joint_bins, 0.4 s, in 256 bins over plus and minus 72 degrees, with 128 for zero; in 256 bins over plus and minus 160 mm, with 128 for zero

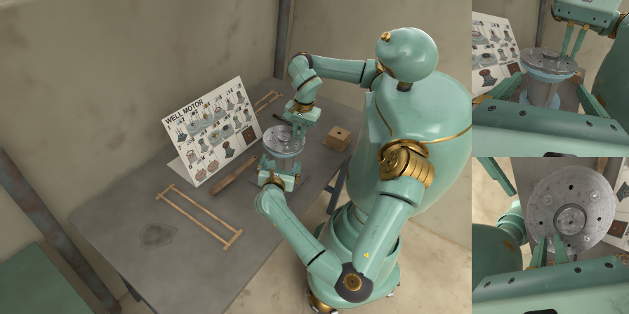R joints 99 9 -73 111 -135 135 -21, 364 10 234, 0 0 -100, 96 -29 0, 15. L joints 36 58 -36 116 152 -61 122, 407 119 199, -3 -99 -14, -100 3 0, 108. Torso joints 279. Base. Camera 374 871 952, 18 -69 -70, -97 -24 -1

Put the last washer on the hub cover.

128 128 128 128 128 128 128 29 128 128 128 128 128 128 128 251 128 128 128 128
